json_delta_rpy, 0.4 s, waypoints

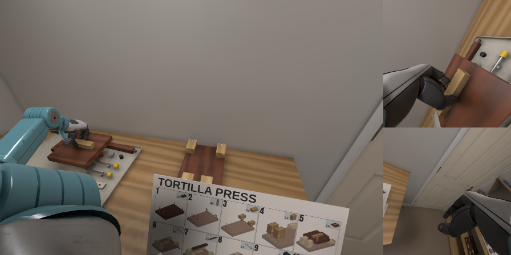R 416 -196 406, 0 0 -100, 100 0 0, 7, tips 15 31 124, 15 63 125, 7 44 74. L 124 823 127, -17 29 -94, -86 -51 0, 19, tips 18 -30 124, 25 -65 126, 3 -63 124. Base. Head 49 35. Camera 96 72 607, 54 62 -57, 76 -65 0

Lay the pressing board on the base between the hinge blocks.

{"right": {"position": {"x": 3.2, "y": -4.7, "z": -2.0}, "rotation": {"roll": 0.3, "pitch": 0.2, "yaw": 0.0}, "index": {"index_x": -0.2, "index_y": -0.2, "index_z": 0.0}, "middle": {"middle_x": 0.0, "middle_y": 0.0, "middle_z": 0.1}}, "left": {"position": {"x": 3.6, "y": -3.8, "z": 5.5}, "rotation": {"roll": 0.3, "pitch": 0.1, "yaw": -0.1}, "grip": 0.05, "thumb": {"thumb_x": 3.6, "thumb_y": -40.4, "thumb_z": -21.1}, "index": {"index_x": -4.0, "index_y": 22.1, "index_z": -9.2}, "middle": {"middle_x": 2.7, "middle_y": 18.1, "middle_z": -8.7}}, "base": {"forward": 43.5, "left": -36.8, "turn_left": -2.9}}
